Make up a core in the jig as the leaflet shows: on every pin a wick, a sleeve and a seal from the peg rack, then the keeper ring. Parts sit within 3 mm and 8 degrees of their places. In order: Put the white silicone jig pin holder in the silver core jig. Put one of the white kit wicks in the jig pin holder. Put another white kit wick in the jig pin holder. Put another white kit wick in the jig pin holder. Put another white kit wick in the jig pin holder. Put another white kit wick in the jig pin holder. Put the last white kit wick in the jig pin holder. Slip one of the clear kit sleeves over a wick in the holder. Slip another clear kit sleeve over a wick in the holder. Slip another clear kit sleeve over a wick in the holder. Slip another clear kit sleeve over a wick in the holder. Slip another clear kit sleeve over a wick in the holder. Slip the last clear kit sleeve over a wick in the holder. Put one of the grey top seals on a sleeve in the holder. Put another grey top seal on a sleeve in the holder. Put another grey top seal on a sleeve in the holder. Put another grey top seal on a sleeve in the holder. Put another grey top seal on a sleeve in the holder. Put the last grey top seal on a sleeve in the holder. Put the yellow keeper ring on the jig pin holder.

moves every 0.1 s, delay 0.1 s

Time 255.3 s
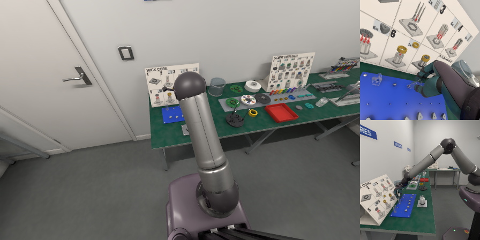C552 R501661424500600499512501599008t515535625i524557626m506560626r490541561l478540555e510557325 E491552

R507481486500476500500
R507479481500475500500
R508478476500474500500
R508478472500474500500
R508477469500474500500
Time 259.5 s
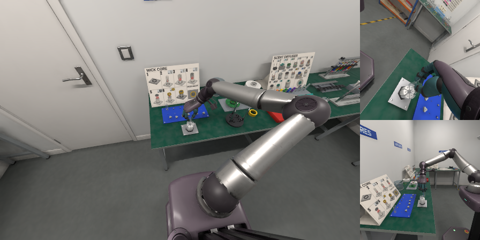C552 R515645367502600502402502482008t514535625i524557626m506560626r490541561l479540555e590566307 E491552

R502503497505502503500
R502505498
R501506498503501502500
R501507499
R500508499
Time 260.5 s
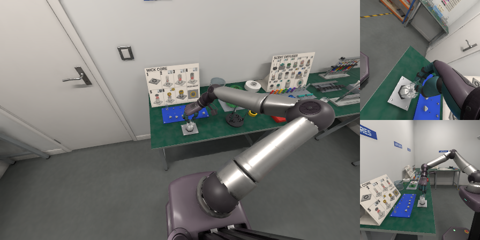C552 R516650367499600507401500484008t514535625i524557626m506560626r490541561l479540555e593568306 E491552

R499505499
R499504499
hold
hold
hold
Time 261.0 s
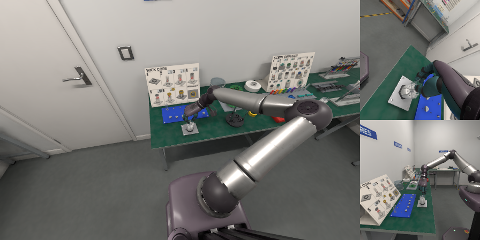C552 R516652367499600507401500484008t514535625i524557626m506560626r490541561l479540555e593569307 E491552

R500500499
hold
hold
R500500500
R501500500
R501500500500500499500
R501500500
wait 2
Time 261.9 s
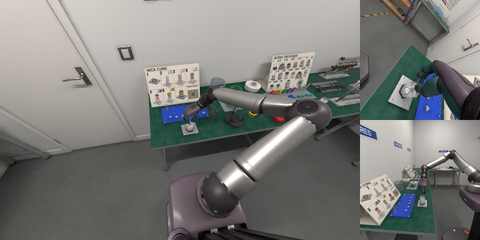C552 R516652368500600507401501484008t514535625i524557626m506560626r490541561l479540555e593569307 E491552

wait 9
R500500498
hold
R500501499
hold
R499502500
R500503500
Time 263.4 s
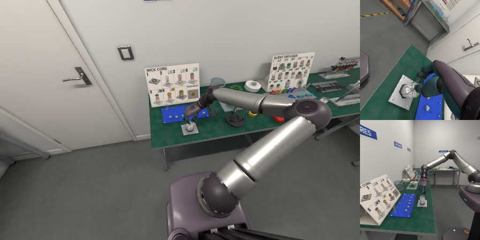C552 R516653368500600507401501484008t514535625i524557626m506560626r490541561l479540555e593569307 E491552

R500504500
R500505499
R500506499
R500507498
R500506499
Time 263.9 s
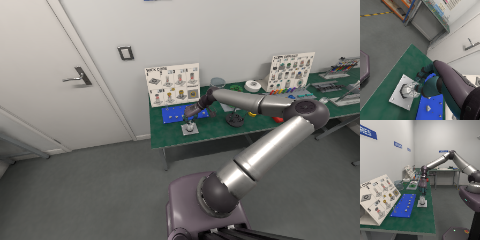C552 R516655368500600507401501484008t514535625i524557626m506560626r490541561l479540555e593570308 E491552

R500506499
R500505499
hold
hold
hold
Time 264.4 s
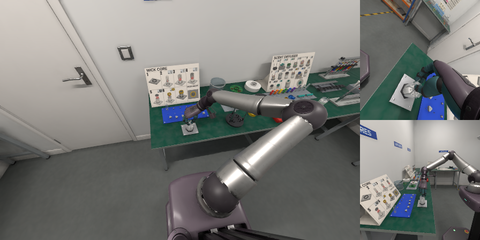C552 R516657368500600507401501484008t514535625i524557626m506560626r490541561l479540555e593571309 E491552

hold
Rt501503499i499498499m500498499
Rt500501500i500499500m500499500
Rt500498500i500502500m500502500
Rt500496500i500504500m500505500
Rt500490499i500512499m500511499r500500501l500500501
Rt501490499i500514499m500512499r500500502l500499502
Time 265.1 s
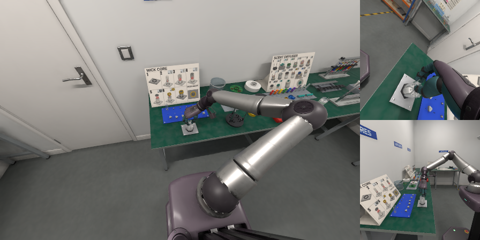C552 R516657368500600507401501484015t514532625i524560625m506563626r490541561l479540555e593571309 E491552

Rt501494500i500508500m500505500r500499503l500499504
Rr500499503
Rm500498500r500500502
Ri500499500r500500502
R499498499l501500501
R499497499
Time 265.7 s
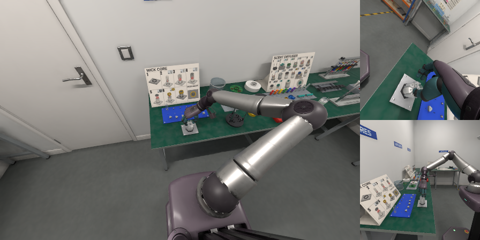C552 R516657368500600507401501484031t515524625i524570625m506570625r490540566l479539559e593571309 E491552

R499496499
R499496499
R500497499
hold
hold
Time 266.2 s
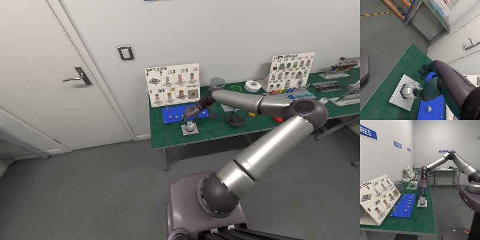C552 R516656368500600507401501484031t515524625i524570625m506570625r490540566l479539560e593570308 E491552

hold
R497499503t500499500i500501500e500504504
R494499507
R489499513
R485499517500502500500
R482499520500507500500
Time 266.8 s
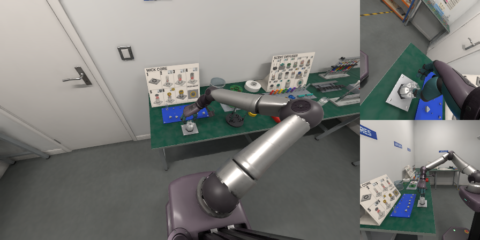C552 R513656371500600507401501484032t515523625i524571625m506570625r490540566l479539560e592572312 E491552

R481499521500513500500
R481499521500519501500
R480499521500522501500
R481498521499524501500
R481497522499524501500
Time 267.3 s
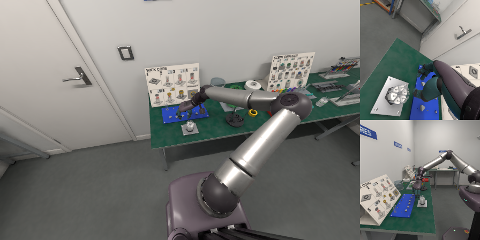C552 R506656380501600505400501508032t515523625i524571625m506570625r490540566l479539560e585568316 E491552

R482497521500524501500
R483497521500524501500
R483498520500525501500
R482498520500525501500
R482499520500525501500
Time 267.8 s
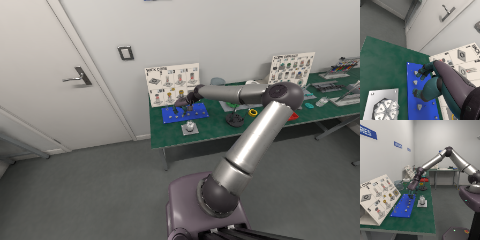C552 R499655388501600503409500541032t515523625i524571625m506570625r490540566l479539560e574560319 E491552

R483500521500524500500
R482500523500524500500
R481500524500524501500
R479501526500524501500
R479501526500524501500
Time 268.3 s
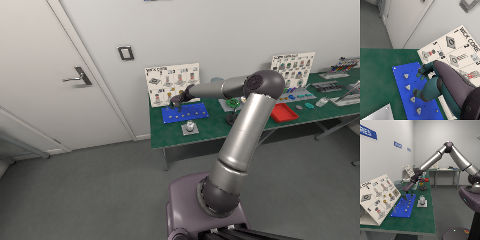C552 R492656398501600502427500568032t515523625i524571625m506570625r490540566l479539560e555553322 E491552

R478501528500524500500
R478502528500525500500
R479502527501525500500
R479502526501524500500
R480502525501524501500
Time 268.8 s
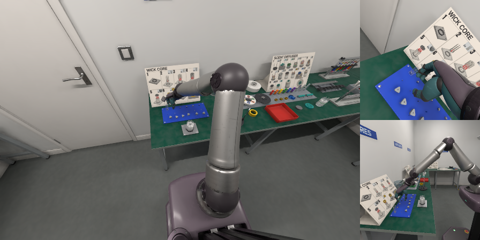C552 R483657409501600500454500589032t515523625i524571625m506570625r490540566l479539560e530551323 E491552

R480503523500524501500
R482503521500525500500
R483503518500524500500
R486503514500518500500
R490504511501512500500
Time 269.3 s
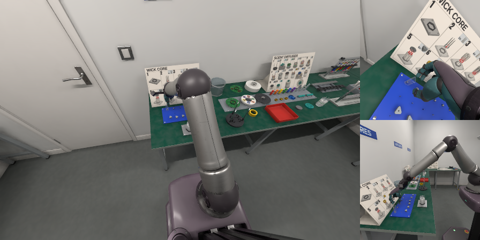C552 R476659417500600499484501599032t515523625i524571625m506570625r490540566l479539560e506555322 E491552

R495506507
R498509503
R499513500500501500500
R500515499
R501514500
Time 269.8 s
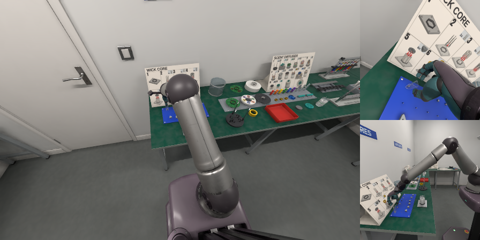C552 R474663419500600500490500599032t515523625i524571625m506570625r490540566l479539560e501559323 E491552

R502512500
R502508500
R502505500
R501503499
R500501499
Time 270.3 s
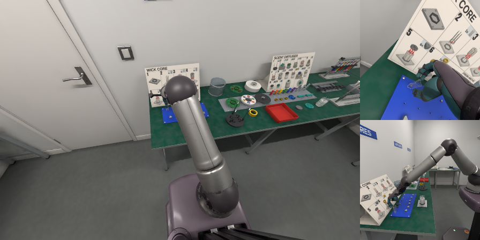C552 R475666419500600500490500599032t515523625i524571625m506570625r490540566l479539560e500561325 E491552

hold
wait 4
R502499500
hold
hold
hold
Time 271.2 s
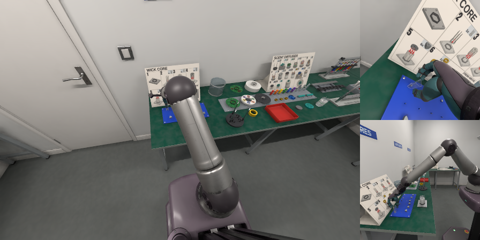C552 R475667419500600500490500599032t515523625i524571625m506570625r490540566l479539560e500561325 E491552

hold
Rt500507500i500495500m500495500
hold
Rt500507500i500495500m500495500
Rt500506499i499495500m500495500
Rt500505500i500495500m500495500
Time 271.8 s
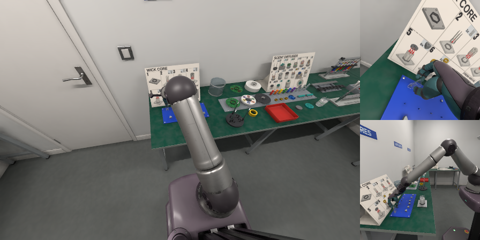C552 R474667419500600500490500599018t515531625i524565625m506564625r490540566l479539560e500561325 E491552

Rt500505500i500495500m500495500
Rt500504500i500495500m500495500
Rt500500499i500495500m500495500
R501499499t500504498i499498499m500499499
Rt500506498r500500498l500500498
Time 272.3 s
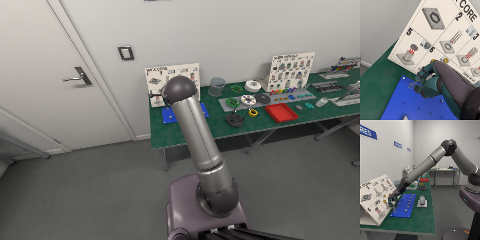C552 R474667419500600500490500599011t515533624i524559626m506558626r490540566l479539560e500561325 E491552

Rt501508498m500499499r500500497
Rt501506499l500500497
Rt500505499i500497499r500500497
hold
Rr500501498l500501498
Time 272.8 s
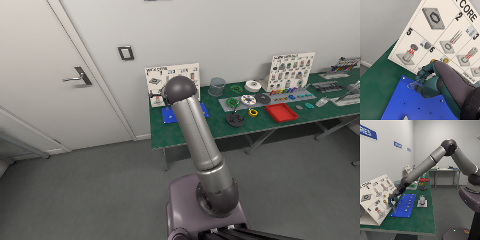C552 R474667419500600500490500599010t515535624i524560625m506560626r490540562l479539556e500561325 E491552

hold
hold
R501495499
R501490499
R501485499
R502482498500499500500
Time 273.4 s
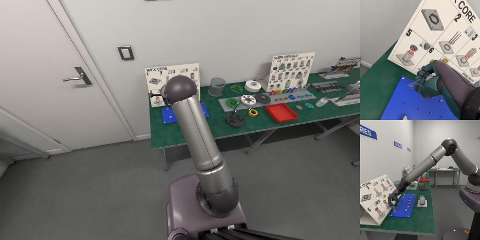C552 R475664419500600500490500599010t515535624i524560625m506560626r490541561l478540555e501560324 E491552

R505479496501496500500
R509477492501493500500
R516476486501490500500
R522474479501489500500
R527473471501489501500
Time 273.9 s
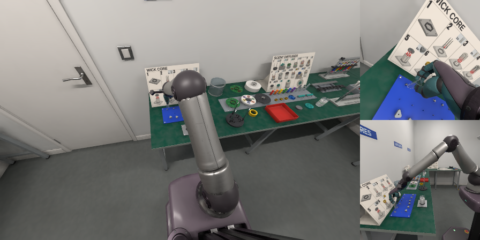C552 R479656416500600501480499598010t515535624i524560625m506560626r490541561l478540555e510552321 E491552

R530473464501489501500
R533475459501489501500
R535477456501489500500
R538480456501489500500
R539483457501488500500
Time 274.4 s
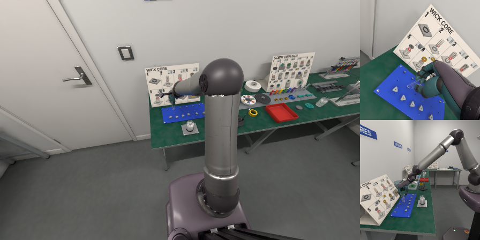C552 R491647401499600503466497594010t515535624i524560625m506560626r490541561l478540555e529540310 E491552

R537488459500488500500
R534493461500488500500
R532497463500489500500
R531500464501489501500
R531501466501489501500
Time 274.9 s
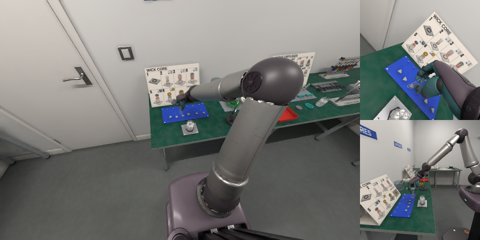C552 R504644385499600504452496588010t515535624i524560625m506560626r490541561l478540555e549537299 E491552

R530500467501489501500
R530499469501489501500
R529499470501489500500
R527500472501489500500
R523501474500489500500
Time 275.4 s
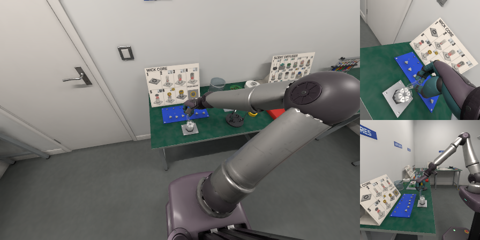C552 R515644373498600505439495579010t515535624i524560625m506560626r490541561l478540555e567539289 E491552

R518502480500491501500
R513501486500494501500
R509501491
R506500495500498500500
hold
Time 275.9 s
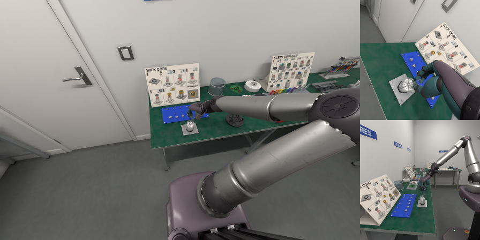C552 R521645368497600505433494574010t515535624i524560625m506560626r490541561l478540555e576542284 E491552

R502500499
hold
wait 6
R499500499
hold
hold
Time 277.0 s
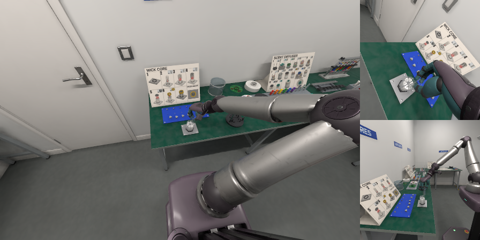C552 R521645368497600505432494573010t515535624i524560625m506560626r490541561l478540555e577543284 E491552

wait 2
R500501499
R500502499501501500500
R500504499
R500506500500501499500
R500507500
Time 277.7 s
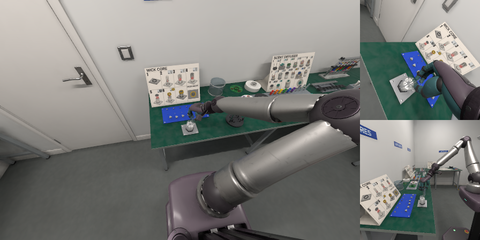C552 R521646368497600506433494574010t515535624i524560625m506560626r490541561l478540555e577543285 E491552

R500507501
R500506500t501505499
R500506500
R499506499
R499507499
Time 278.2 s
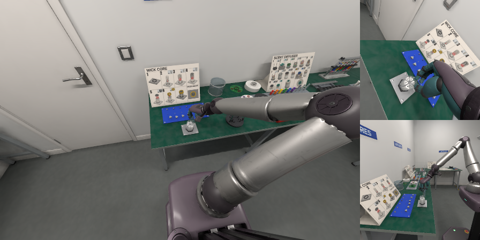C552 R521649368498600505433495574009t515535624i524560625m506560626r490541561l478540555e577543288 E491552

R500507499
R499506499
R499505499
R499504499
hold
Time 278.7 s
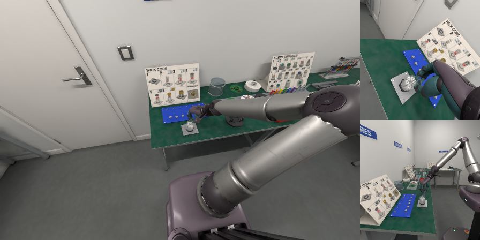C552 R521651368498600505433495574009t515535624i524560625m506560626r490541561l478540555e577544290 E491552

hold
hold
R500500499
hold
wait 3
R501500499
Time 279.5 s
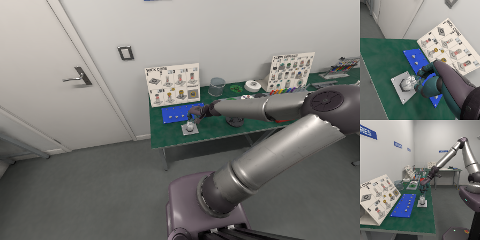C552 R521652368498600505433495574009t515535624i524560625m506560626r490541561l478540555e577544290 E491552

hold
R501500500
R501500500
R501501500
hold
R501502499
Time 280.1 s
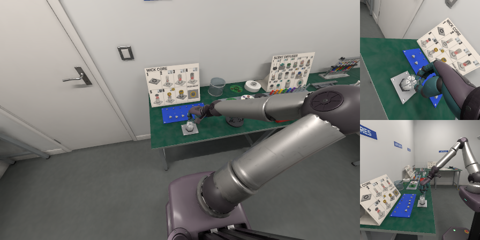C552 R521652368498600505433495574009t515535624i524560625m506560626r490541561l478540555e577545290 E491552

R500503499
R500504499
R499505499
R500499499t499504499
hold
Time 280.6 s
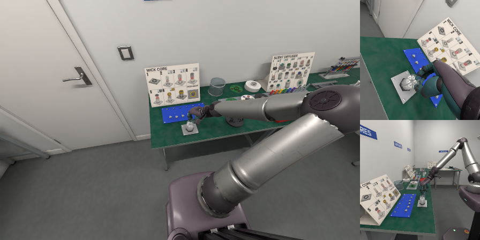C552 R521654369498600505433495574009t515536624i524560625m506559626r490541561l478540555e577545291 E491552

hold
hold
hold
hold
hold
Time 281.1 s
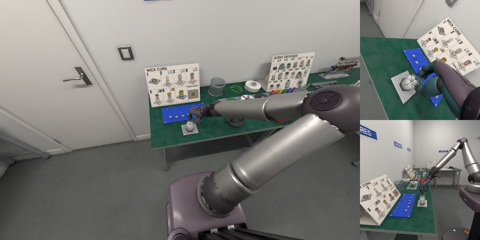C552 R521653368498600505433495574009t515535624i524560625m506559626r490541561l478540555e577545291 E491552

R499500499
R499501499
R499503499
R500504499
R500504499
R500504499t501505499i499498500
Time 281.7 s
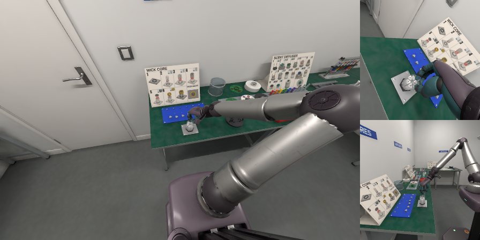C552 R521654368498600505433495574009t515535624i524560625m506559626r490541561l478540555e577545292 E491552

R499505499
R499505498
R500505498
R500504498
hold
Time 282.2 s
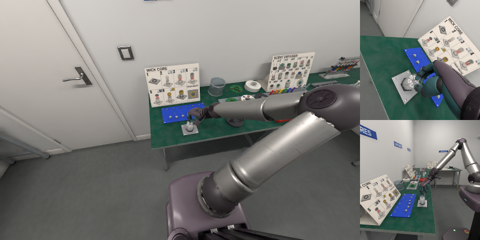C552 R521656368498600505433495574009t515536625i524560626m506559626r490541561l478540555e578546293 E491552

R500501499
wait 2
Rt500503499m500498499
Rt500501500i500499500m500499500
Rt500499500i500501500m500501500
Rt500497500i500504500m500504500
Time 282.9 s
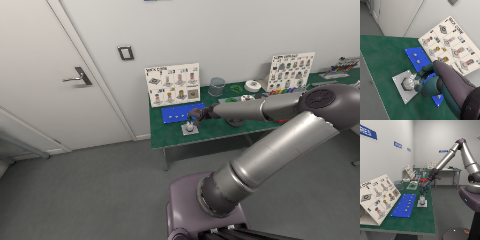C552 R521657368498600505433495574010t515535625i524561626m506560626r490541561l478540555e578546293 E491552

Rt500495500i500506500m500506500
Rt500489500i500511500m500511500r500500502l500500502
Rt500491500i500506500m500507500r500499503l501499503
hold
Ri500499500r500500502l501499502
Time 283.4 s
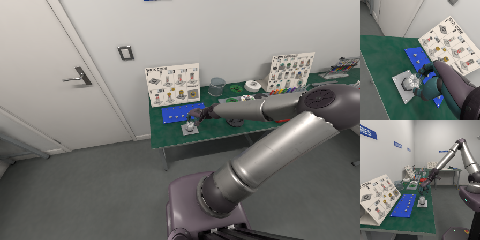C552 R521657368498600505433495574031t515524625i524570626m506570626r490540564l479539558e578546293 E491552

Rm500499500r500500502l500500502
Rr500500502
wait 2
R500498499
R501497499
R501496499
hold
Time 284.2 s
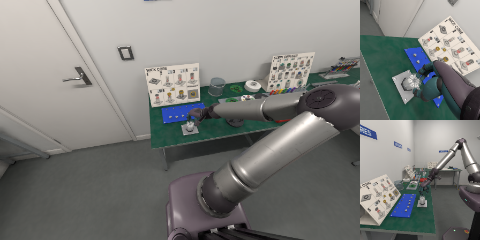C552 R521656368498600505433495574031t515524625i524569626m506569626r490540566l479539559e578546293 E491552

hold
hold
hold
R504498506t500504499i500497499m500498499
R508497512t500506499i499496499m500497499r500500498l500500498
R514496520t500503499i500498499m500498499r500501500l501500500
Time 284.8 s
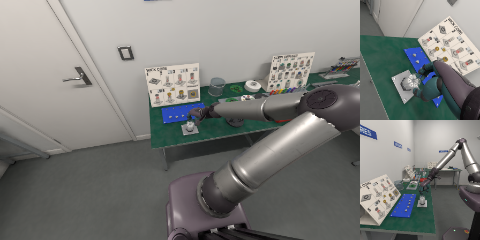C552 R522655370498600505433495574026t515527624i524567625m506568625r490540565l479539559e578546293 E491552

R518496525t500503500i500499500r500500498l500500499
R521496529499500500500i500499500m500499500r500501498l500500498
R522497531499500499500r500500497
R523500534498500499500t500498501i500501501m501500501r500500502l500500502
R523504536r500500502l500500502
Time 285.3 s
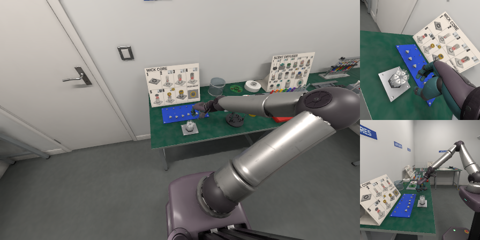C552 R530654381498600504433496574022t515529624i524566625m506566625r490540563l478539557e582551297 E491552

R526510540t500498500i500501500r500500502
R528515542499500499500r500500501l501500501
R528519543499499499500
R526521542
R523523540499500499500
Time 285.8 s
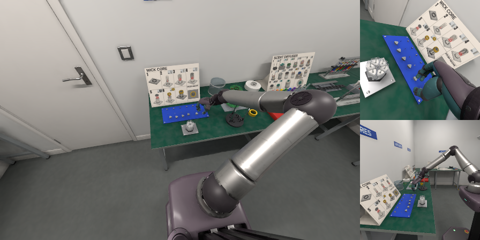C552 R540660398499600502432498574025t515527624i524567625m507567626r490540566l479539560e587562308 E491552

R521525536499500499500
R516526527499500499500
R511526518499500499500
R506525510
R503524505
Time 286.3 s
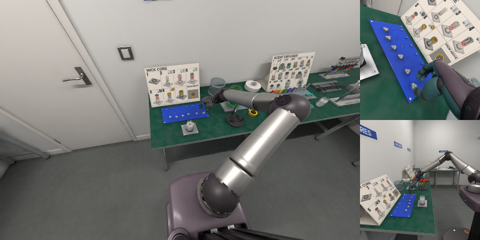C552 R546671408500600500432500574025t515527624i524567625m507567626r490540566l479539560e588573317 E491552

R502520502
R501515500
R501510499
R500506498
R500504499
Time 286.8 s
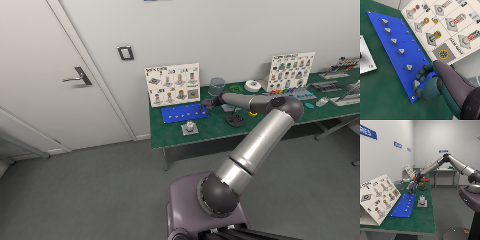C552 R547677409500600500432500574025t515527624i524567625m507567626r490540566l479539560e589577319 E491552

hold
hold
hold
R499499499
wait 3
R500500498t500505500i500496500m500494500
